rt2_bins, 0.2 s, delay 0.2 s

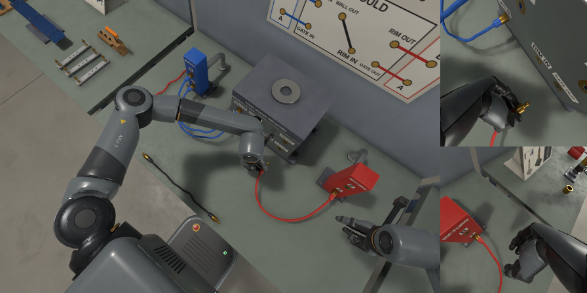R 485 -279 195, 7 54 -84, 9 -84 -54, 31, tips 17 23 123, 26 71 125, 6 71 125, -13 40 66. L 516 9 60, 10 -70 -71, -2 -71 70, 11, tips 17 -34 123, 25 -62 125, 6 -61 124, -14 -43 56. Base. Camera 250 6 871, 27 21 -94, 63 -78 0

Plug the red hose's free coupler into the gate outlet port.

0 128 128 128 128 128 128 173 128 128 128 128 128 128 128 128 128 128 128 128 145 128 130 128 129 127 253 128 128 128 128 128 128 128 128 128 128 128 128 128 128 128
